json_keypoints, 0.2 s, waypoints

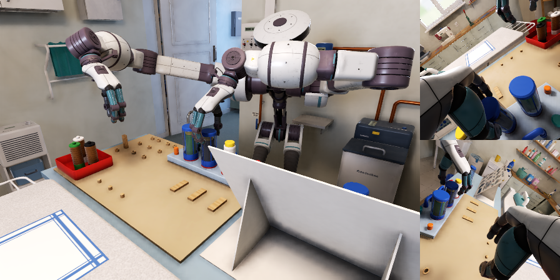R 792 -435 232, 0 0 -100, 47 88 0, 55, tips 21 21 153, 30 96 155, 6 95 155. L 686 -135 158, -1 -1 -100, -93 36 1, 64, tips 22 -16 153, 30 -100 155, 6 -100 154. Base. Camera 1444 192 479, -85 -36 -38, -38 92 -2
{"right": {"points": [791.8, -435.0, 351.7, 774.4, -467.4, 231.5, 809.6, -401.6, 231.8], "thumb": [21.2, 20.6, 153.1], "index": [30.3, 95.8, 154.7], "middle": [6.0, 95.4, 154.6]}, "left": {"points": [687.6, -134.2, 278.0, 647.4, -120.5, 158.2, 725.4, -150.3, 157.8], "thumb": [21.6, -16.0, 153.1], "index": [30.1, -100.2, 154.6], "middle": [5.6, -99.7, 154.5]}, "base": [0.0, 0.0, 0.000]}

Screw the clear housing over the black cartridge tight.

{"right": {"points": [790.6, -436.1, 351.9, 773.2, -468.5, 231.7, 808.5, -402.7, 232.1], "thumb": [21.4, 20.7, 153.1], "middle": [6.0, 94.9, 154.6]}, "left": {"points": [686.3, -136.0, 278.4, 647.3, -151.3, 158.5, 725.1, -121.2, 158.3], "thumb": [21.5, -16.2, 153.1], "index": [30.5, -100.9, 154.6], "middle": [5.6, -99.4, 154.4]}, "base": [-0.1, 0.0, 0.000]}
